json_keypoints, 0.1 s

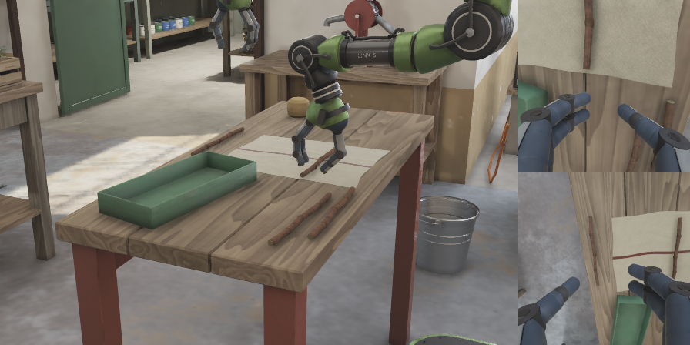R 725 -56 266, 0 0 -100, -100 0 0, 60, tips 0 -39 146, 12 38 147, -12 38 147. L 406 182 58, 25 -2 -97, -97 2 -25, 34, tips 0 26 145, 12 -25 147, -12 -25 147. Base. Camera -87 1468 511, 42 -85 -33, -90 -44 -1
{"right": {"points": [725.4, -55.9, 385.6, 765.2, -55.5, 265.4, 684.8, -55.6, 265.7], "thumb": [0.0, -39.0, 145.6], "index": [11.5, 38.5, 146.7], "middle": [-11.5, 38.5, 146.7]}, "left": {"points": [376.0, 184.0, 174.4, 380.0, 182.8, 51.5, 432.0, 181.5, 64.9], "thumb": [0.0, 26.0, 145.4], "index": [11.5, -24.7, 146.7], "middle": [-11.5, -24.9, 146.8]}, "base": [0.0, 0.0, 0.000]}

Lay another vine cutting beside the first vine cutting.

{"right": {"points": [725.9, -56.1, 385.4, 765.5, -55.8, 265.2, 685.4, -55.8, 265.5], "thumb": [0.0, -39.3, 145.6], "index": [11.5, 38.3, 146.6], "middle": [-11.5, 38.4, 146.6]}, "left": {"points": [364.4, 242.8, 174.3, 364.1, 242.9, 51.3, 416.7, 241.5, 63.0], "thumb": [0.0, 25.7, 145.3], "index": [11.5, -24.2, 146.7], "middle": [-11.5, -24.8, 146.7]}, "base": [0.0, 0.1, 0.000]}
